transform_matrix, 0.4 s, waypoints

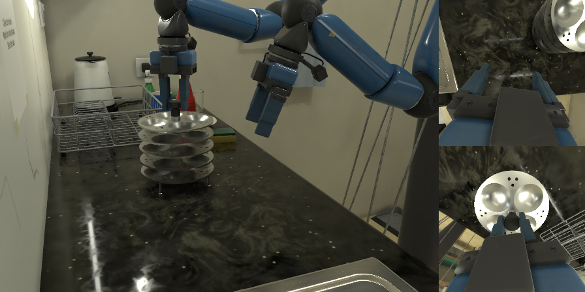R 651 4 192, 0 0 -100, 91 -42 0, 32. L 507 170 185, 34 -5 -94, -14 -99 0, 94. Base. Camera 772 909 403, -23 -92 -32, -97 24 0
right matrix: 0.423 0.906 0.001 0.651 0.906 -0.423 -0.001 0.004 0.000 0.001 -1.000 0.192; gripper: 0.032
left matrix: 0.930 -0.141 0.338 0.507 -0.132 -0.990 -0.049 0.170 0.342 0.000 -0.940 0.185; gripper: 0.094
base: 0.000 0.000 0.000

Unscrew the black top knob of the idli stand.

right matrix: -0.440 0.898 0.001 0.652 0.898 0.440 0.000 0.003 0.000 0.001 -1.000 0.190; gripper: 0.026
left matrix: 0.931 -0.141 0.338 0.508 -0.132 -0.990 -0.048 0.170 0.341 0.000 -0.940 0.184
